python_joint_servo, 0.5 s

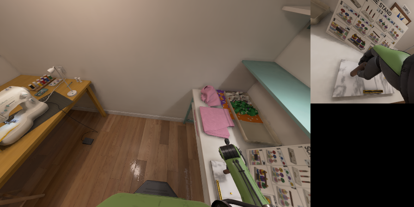R joints -14 33 106 -109 117, 285 -430 862, 0 0 -100, -40 -91 0, 16, tips 16 32 124, 25 63 125, 6 63 125, -10 43 56. Torso joints 823. Base. Head 5 48. Camera 129 6 1576, 67 6 -74, 9 -100 0
arm.servo_j([-0.243, 0.583, 1.855, -1.897, 2.047])
arm.gripper.move(0.016)
arm.move_thumb(0.016, 0.032, 0.124)
arm.move_index(0.025, 0.063, 0.125)
arm.move_middle(0.006, 0.063, 0.125)
arm.move_ring(-0.010, 0.043, 0.056)
torso.move(0.823)
base.move(0.000, 0.000, 0.000)
head.move(0.086, 0.837)

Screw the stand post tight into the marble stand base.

arm.servo_j([-0.238, 0.579, 1.845, -1.904, 2.061])
arm.gripper.move(0.022)
arm.move_thumb(0.016, 0.028, 0.124)
arm.move_index(0.024, 0.067, 0.125)
arm.move_middle(0.006, 0.067, 0.125)
arm.move_ring(-0.010, 0.042, 0.056)
head.move(0.087, 0.840)
